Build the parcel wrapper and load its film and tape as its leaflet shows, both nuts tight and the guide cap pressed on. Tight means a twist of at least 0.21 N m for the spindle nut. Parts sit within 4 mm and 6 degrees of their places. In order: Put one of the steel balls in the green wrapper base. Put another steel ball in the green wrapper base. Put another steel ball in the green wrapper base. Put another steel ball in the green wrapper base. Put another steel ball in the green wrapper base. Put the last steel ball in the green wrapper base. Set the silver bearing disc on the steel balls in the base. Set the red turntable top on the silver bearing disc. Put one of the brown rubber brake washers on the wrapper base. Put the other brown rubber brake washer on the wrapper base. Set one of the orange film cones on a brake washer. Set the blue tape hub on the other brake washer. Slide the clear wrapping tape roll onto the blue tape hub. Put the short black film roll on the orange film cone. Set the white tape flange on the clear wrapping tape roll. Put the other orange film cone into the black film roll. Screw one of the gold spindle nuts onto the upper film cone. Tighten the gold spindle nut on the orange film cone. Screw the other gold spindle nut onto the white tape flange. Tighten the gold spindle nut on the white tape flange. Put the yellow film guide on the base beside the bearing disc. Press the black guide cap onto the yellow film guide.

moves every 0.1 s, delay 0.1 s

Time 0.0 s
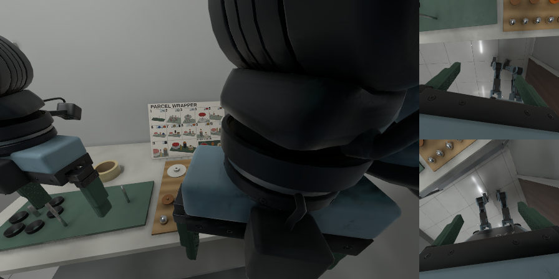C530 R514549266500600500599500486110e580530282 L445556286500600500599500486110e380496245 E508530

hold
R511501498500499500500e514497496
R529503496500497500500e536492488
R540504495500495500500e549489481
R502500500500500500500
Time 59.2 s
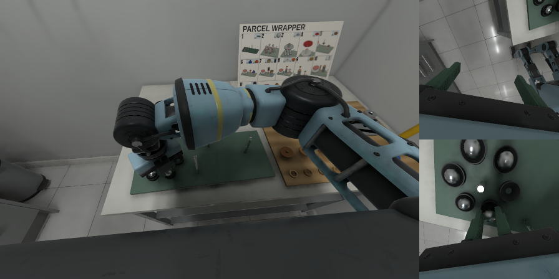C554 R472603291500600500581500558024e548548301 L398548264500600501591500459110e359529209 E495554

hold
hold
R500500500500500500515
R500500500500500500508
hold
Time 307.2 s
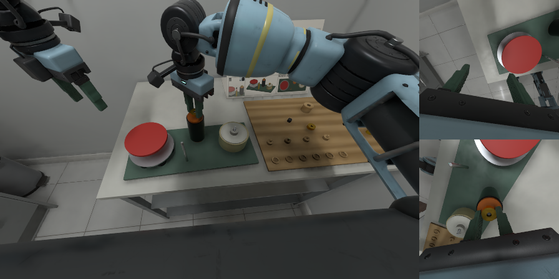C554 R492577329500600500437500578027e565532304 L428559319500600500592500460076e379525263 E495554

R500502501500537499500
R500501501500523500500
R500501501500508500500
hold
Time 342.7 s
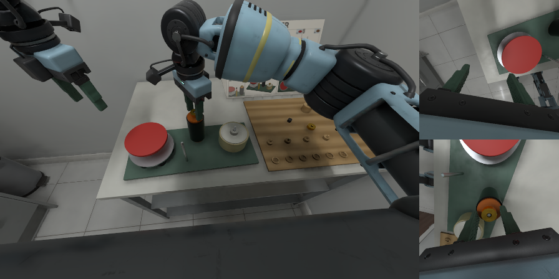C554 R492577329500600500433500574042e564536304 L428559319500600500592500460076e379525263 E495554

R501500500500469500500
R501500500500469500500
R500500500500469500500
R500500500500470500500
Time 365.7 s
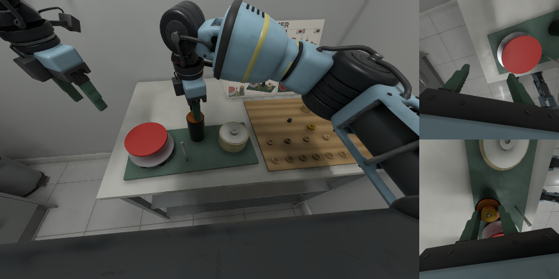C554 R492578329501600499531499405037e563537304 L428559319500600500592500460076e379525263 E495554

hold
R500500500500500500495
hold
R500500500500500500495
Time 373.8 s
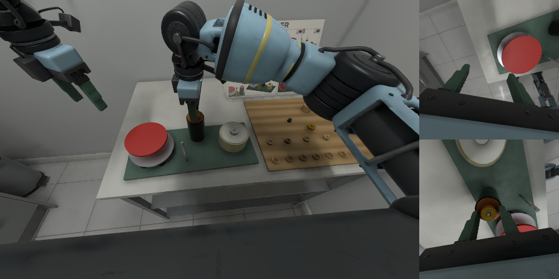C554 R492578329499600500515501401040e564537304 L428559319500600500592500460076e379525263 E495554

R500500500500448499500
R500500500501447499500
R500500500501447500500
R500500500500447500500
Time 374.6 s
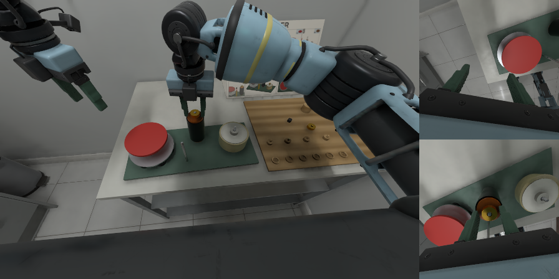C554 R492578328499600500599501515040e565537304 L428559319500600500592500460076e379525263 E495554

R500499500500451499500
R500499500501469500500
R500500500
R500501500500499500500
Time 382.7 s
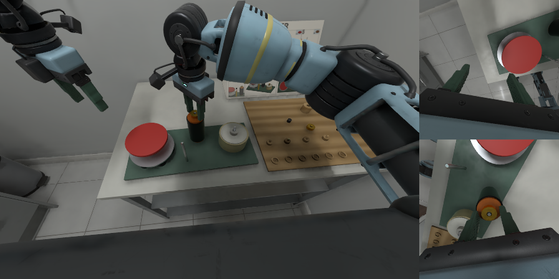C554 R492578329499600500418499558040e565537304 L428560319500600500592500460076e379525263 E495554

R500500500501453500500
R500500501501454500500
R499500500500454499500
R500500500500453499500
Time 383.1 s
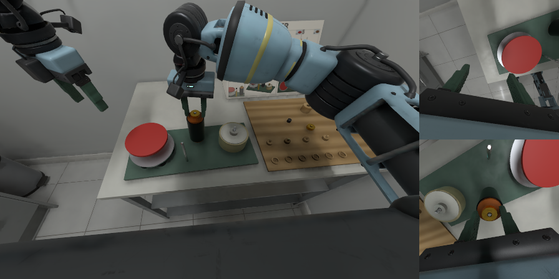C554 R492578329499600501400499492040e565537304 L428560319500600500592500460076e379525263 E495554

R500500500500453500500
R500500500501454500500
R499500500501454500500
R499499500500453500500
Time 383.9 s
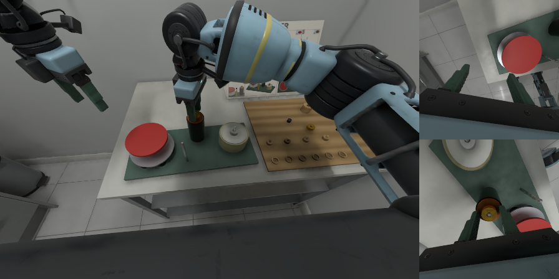C554 R492578329499600500491500400040e564537304 L428560319500600500592500460076e379525263 E495554

R500500500501476500500
hold
hold
R501500500
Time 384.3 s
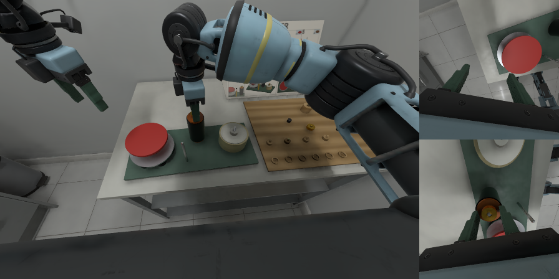C554 R492578329499600501521501402040e565536304 L428560319500600500592500460076e379525263 E495554

R501501500499500499500
hold
hold
hold
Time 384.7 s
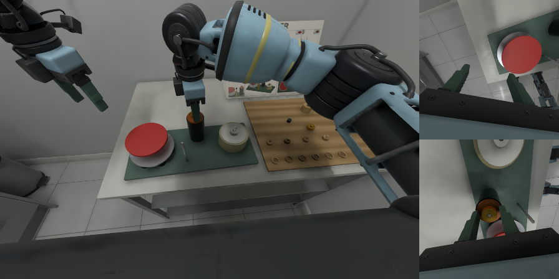C554 R492578329500600500521500402040e564537304 L428560319500600500592500460076e379525263 E495554

R500500500500500500495
hold
R500500500500500500495
R500500500500500500495
hold
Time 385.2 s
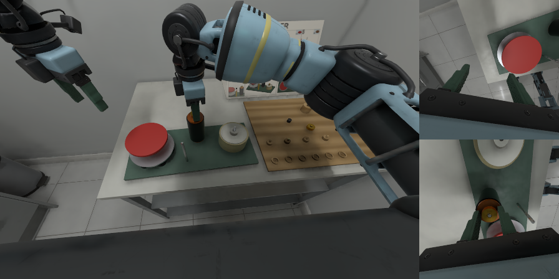C554 R492578329500600500521500402030e564537304 L428560319500600500592500460076e379525263 E495554

R500500500500500500495
hold
R500500500500500500495
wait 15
R500500500500504500500
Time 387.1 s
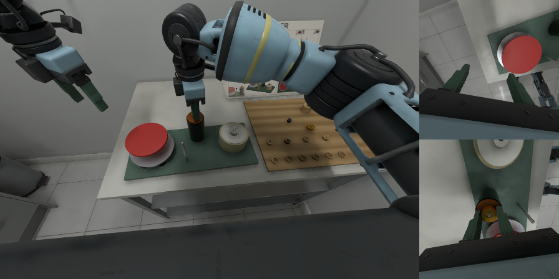C554 R492578329500600500521500402029e564537304 L428560319500600500592500460076e379525263 E495554

R500500500500510500500
R500500500500514500500
R500500500500516500500
R500500500500516500500
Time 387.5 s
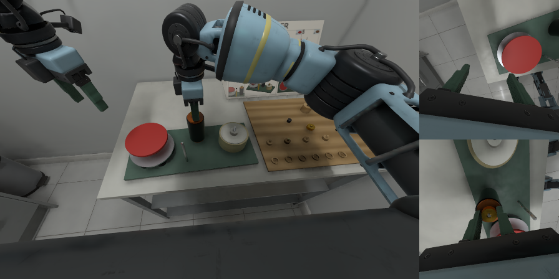C554 R492578329500600500506500400030e564537304 L428560319500600500592500460076e379525263 E495554

R500500500500516500500
R500500500500516500500
R500500500500516500505
R500500500500515500500
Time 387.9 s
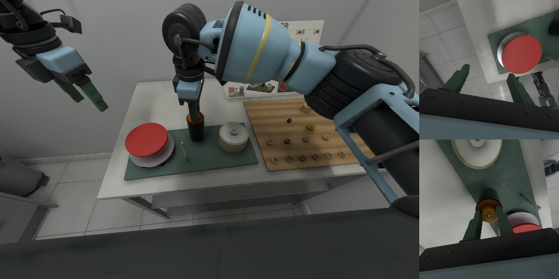C554 R492578329500600500482500402028e564537304 L428560319500600500592500460076e379525263 E495554

R500500501500515500505
R500500501500516500500
R500500501500516500500
R500500500500514500500
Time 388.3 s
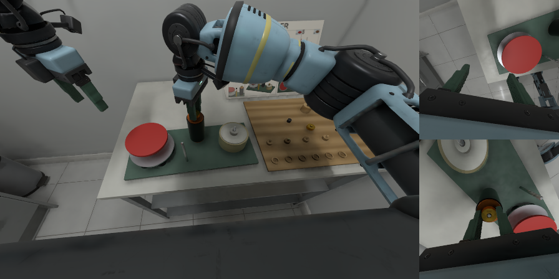C554 R492578329500600500461500408029e564537304 L428560319500600500592500460076e379525263 E495554

R500500500500510500505
R500500500500507500500
R500500500500506500500
R500500500500506500500
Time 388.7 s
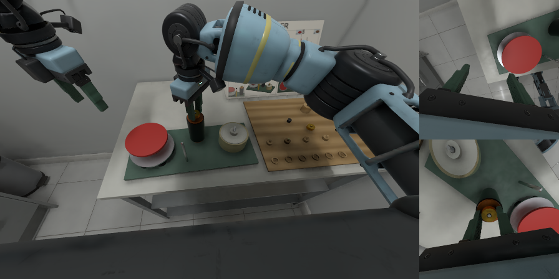C554 R492578329500600500449500414029e564537304 L428560319500600500592500460076e379525263 E495554

R500500500500506500500
R500500500500506500500
R500500500500506500500
R500500500500506500500
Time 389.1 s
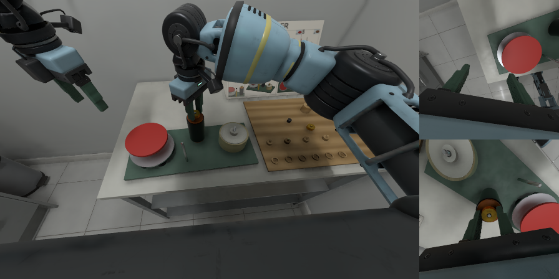C554 R492578329500600500442500418030e564537304 L428560319500600500592500460076e379525263 E495554

R500500500500508500500
R500500500500512500500
R500500500500514500500
R500500500500512500500
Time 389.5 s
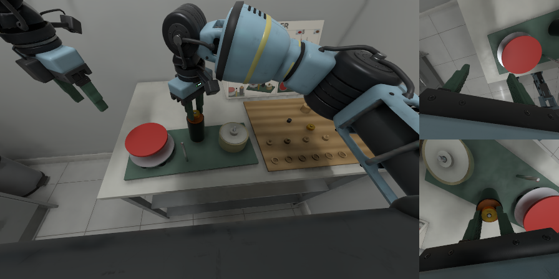C554 R492578329500600500431500427030e564537304 L428560319500600500592500460076e379525263 E495554

hold
hold
hold
R500500500500509500500
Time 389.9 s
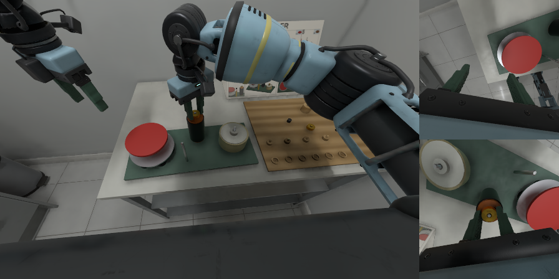C554 R492578329500600500426500433029e564537304 L428560319500600500592500460076e379525263 E495554

R500500500500524500500
R500500500500534500500
R499500500500536500505
R500500500500537500500
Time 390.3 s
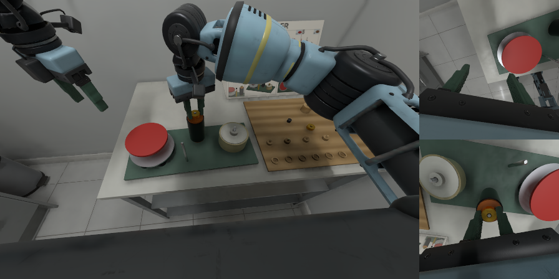C554 R492578329499600500407499464029e564537304 L428560319500600500592500460076e379525263 E495554

R500500500500538500505
R499500500500533500500
R500500501500523500500
R499500500500515500500
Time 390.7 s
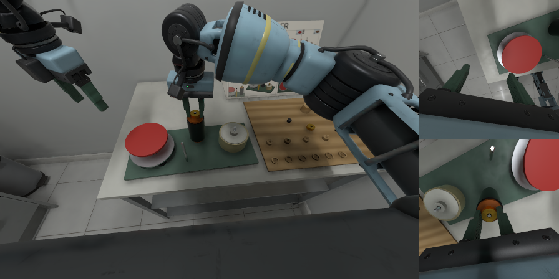C554 R492578329500600500401500513029e564537304 L428560319500600500592500460076e379525263 E495554

R500500500500512500505
R499500499500512500500
R500500500500512500505
R500500500500513500500
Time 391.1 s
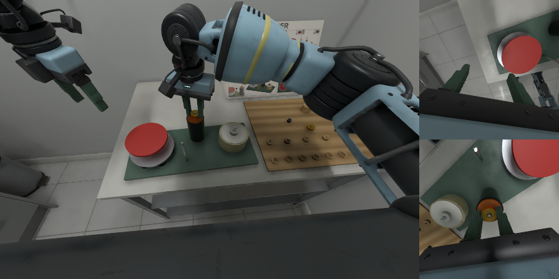C554 R492578329500600500405500531028e564537304 L428560319500600500592500460076e379525263 E495554

R500500500500513500500
R500500500500513500500
R500500500500513500505
R500500500500513500500
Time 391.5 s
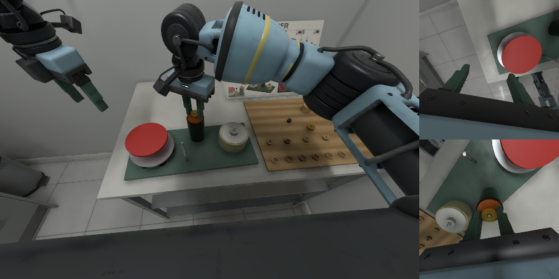C554 R492578329500600500412500548029e564537304 L428560319500600500592500460076e379525263 E495554

R500500500500513500500
R500500500500513500500
R500500500500513500500
R500500500500513500500
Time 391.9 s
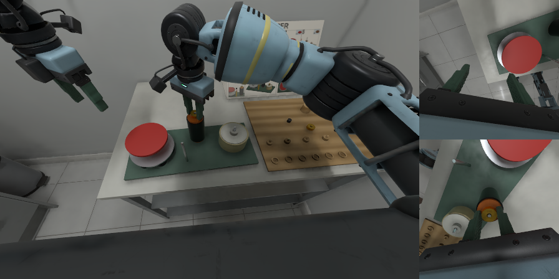C554 R492578329500600500423500563030e564537304 L428560319500600500592500460076e379525263 E495554

R500500500500513500500
R500500500500513500500
R500500500500513500500
R500500500500518500500
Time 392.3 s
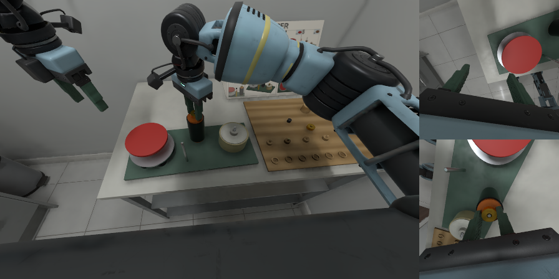C554 R492578329500600500436500577029e564537304 L428560319500600500592500460076e379525263 E495554

R500500500500527500500
R500500500500534500500
R500500500500529500505
R500500500499515500505
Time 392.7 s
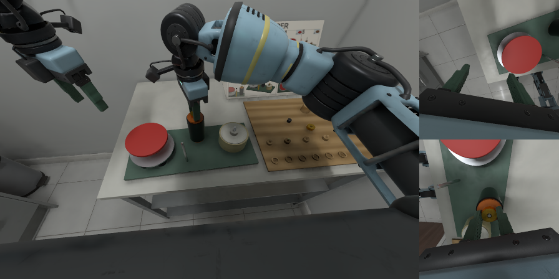C554 R492578329500600500472500596029e564537304 L428560319500600500592500460076e379525263 E495554

hold
hold
hold
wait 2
R500500500500500500516
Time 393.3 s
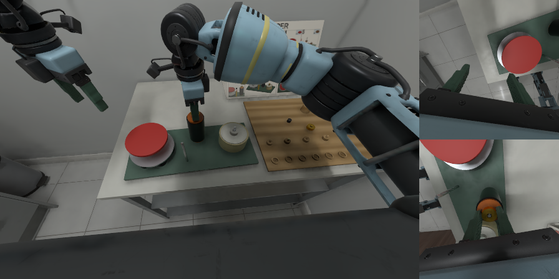C554 R492578329500600500479500598029e564537304 L428560319500600500592500460076e379525263 E495554

hold
hold
hold
hold
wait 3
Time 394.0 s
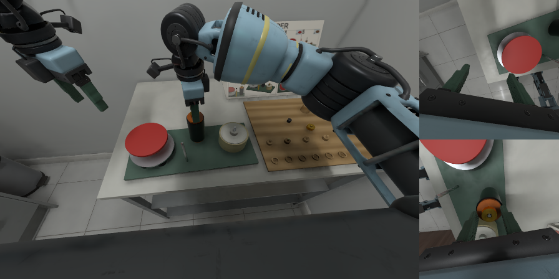C554 R492578329500600500479500598045e564538304 L428560319500600500592500460076e379525263 E495554

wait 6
R500500500500493500500
R500500500500481500500
R501500500500472500500
R501500500500469500500
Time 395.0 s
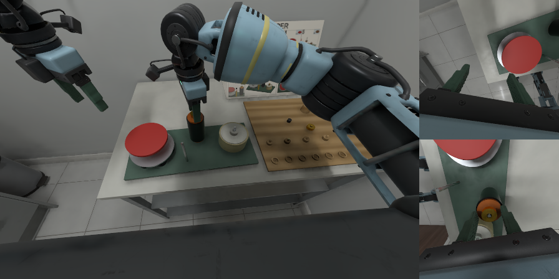C554 R492578329500600500456500590045e564537304 L428560319500600500592500460076e379525263 E495554

R500500501500469500500
R500500501500469500500
R500500500500469500500
R500500500500469500500
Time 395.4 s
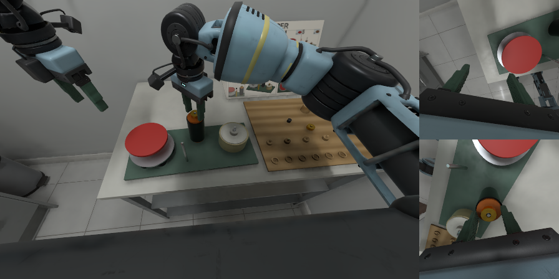C554 R492578329500600500420500560045e564537304 L428560319500600500592500460076e379525263 E495554

R500500500500469500500
R500500500500470500500
R500500500500470500500
R500500500500469500500
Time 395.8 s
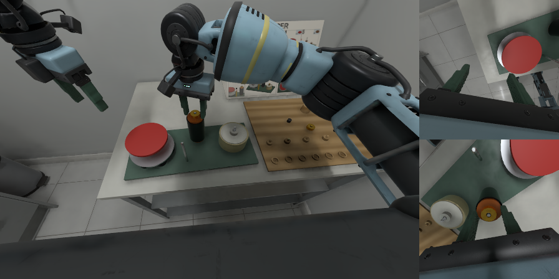C554 R492578329500600500402500518045e564537304 L428560319500600500592500460076e379525263 E495554

R501500500500469500500
R501500500500469501500
R500500500500469501500
R500500500500469500500
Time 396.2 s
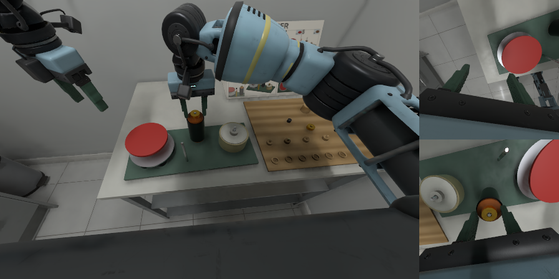C554 R492578329500600500404500472045e564537304 L428560319500600500592500460076e379525263 E495554

R500500500501469500500
R500500500501469500500
R500500500500470500500
R500500500500470500500
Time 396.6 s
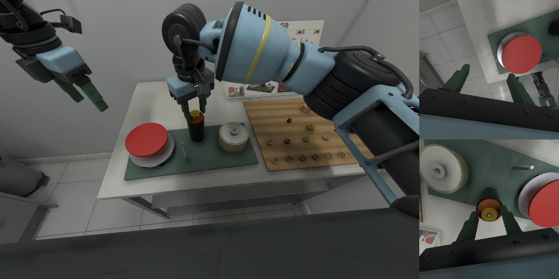C554 R492578329500600500427500432045e564537304 L428560319500600500592500460076e379525263 E495554

R500500500500469500500
R500500500500469500500
R499500500500469500500
R499500500500469500500
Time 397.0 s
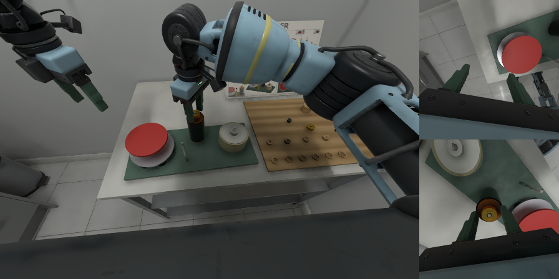C554 R492578329500600500465500406045e564537304 L428560319500600500592500460076e379525263 E495554

R500500500500469500500
R500500500500469500500
R500500500500469500500
R500500500500476500500
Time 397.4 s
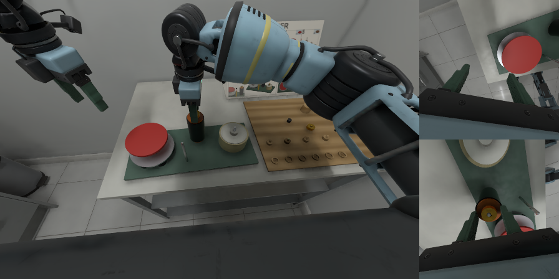C554 R492578329500600500511500401045e564537304 L428560319500600500592500460076e379525263 E495554

R500500500500489500500
hold
hold
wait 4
R500500500500500500495
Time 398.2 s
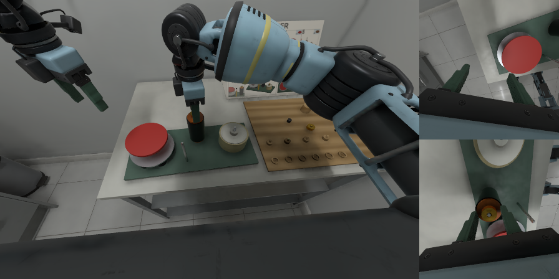C554 R492578329500600500521500402045e564537304 L428560319500600500592500460076e379525263 E495554

hold
R500500500500500500495
hold
R500500500500500500495
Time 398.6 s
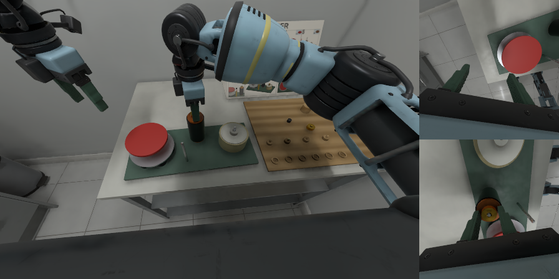C554 R492578329500600500521500402035e564537304 L428560319500600500592500460076e379525263 E495554

hold
R500500500500500500495
hold
R500500500500500500495
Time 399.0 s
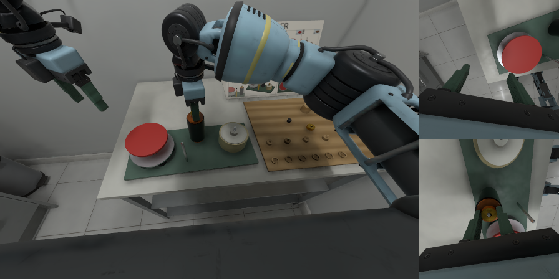C554 R492578329500600500521500402029e564537304 L428560319500600500592500460076e379525263 E495554

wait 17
R500500500500509500500
R500500500500525500500
R500500500500536500500
R500500500500534500500
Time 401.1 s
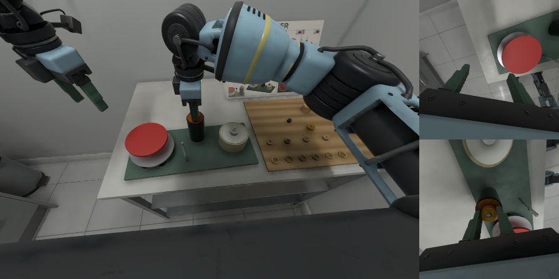C554 R492578329500600500490500400029e564537304 L428560319500600500592500460076e379525263 E495554

R500500500500524500500
R500500499500516500505
R500500499500513500500
R500500499500513500500
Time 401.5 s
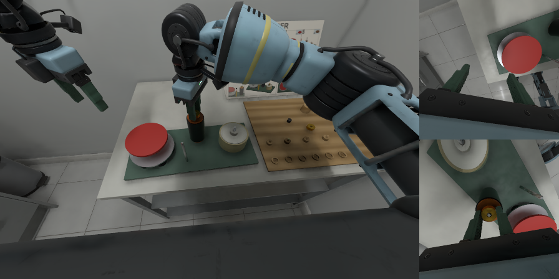C555 R492578329499600500463500407029e564537304 L428560319500600500592500460076e379525263 E495554

R500500500500514500500
R500500500500514500500
R500500500500514500505
R500500500500514500500
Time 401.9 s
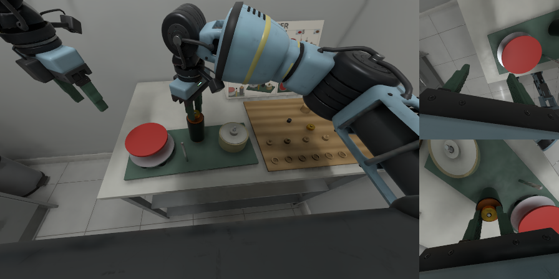C554 R492578329500600501445500416030e564537304 L428560319500600500592500460076e379525263 E495554

R500500500500514500500
R500500500500514500500
R500500500500514500500
R500500500500514500500
